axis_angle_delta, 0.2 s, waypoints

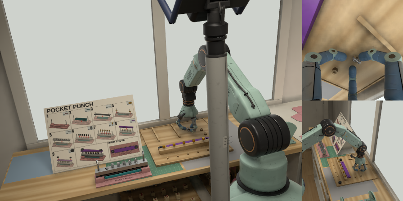R 589 -101 20, 0 0 -100, 100 -6 0, 30, tips 0 -23 132, 20 11 133, -20 11 132. Base. Camera -601 646 787, 84 -38 -38, -44 -90 -7

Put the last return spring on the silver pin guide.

position: -0.1 0.0 -0.8; rotation: -0.24 -0.96 -0.15 0.1; gripper: 3.0; thumb: 0.0 0.0 0.0; index: 0.0 0.0 0.0; middle: 0.0 0.0 0.0
base: 0.0 0.0 0.0
